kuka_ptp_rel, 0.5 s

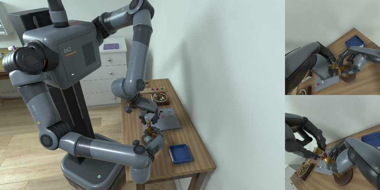R joints 22 17 -12 75 99 -83 -4, 501 -27 838, -66 70 -25, 73 69 0, 16, tips 17 29 123, 25 61 124, 6 62 124, -14 43 57. L joints 116 20 -116 91 -93 72 -48, 493 -25 898, 0 0 -100, -76 -65 0, 22, tips 17 -27 124, 25 -66 124, 6 -66 125, -13 -40 67. Torso joints 643. Base. Camera 709 -512 1441, -37 72 -59, 89 45 0

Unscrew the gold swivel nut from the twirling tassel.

R: PTP_REL {A1 0.00, A2 0.02, A3 0.07, A4 -0.15, A5 0.08, A6 -0.09, A7 -0.16}
R: GRIP(0.6)
L: PTP_REL {A1 3.20, A2 10.83, A3 -4.12, A4 14.26, A5 -20.14, A6 -25.21, A7 -23.50}
L: GRIP(22.6)
